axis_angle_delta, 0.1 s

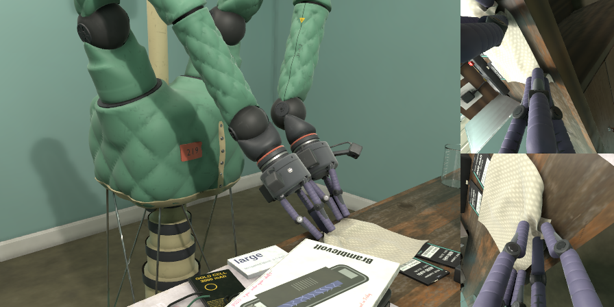R 576 -38 18, 69 14 -72, -25 -88 -41, 23. L 556 47 21, 69 -7 -72, -73 -1 -69, 3. Camera 1071 -686 380, -73 63 -26, 65 76 0

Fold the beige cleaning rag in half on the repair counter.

right position: -0.7 -1.0 -0.1; rotation: -0.51 -0.15 -0.85 3.5; gripper: 3.1
left position: -0.1 0.0 0.0; rotation: 0.28 -0.26 0.92 3.8; gripper: 0.0
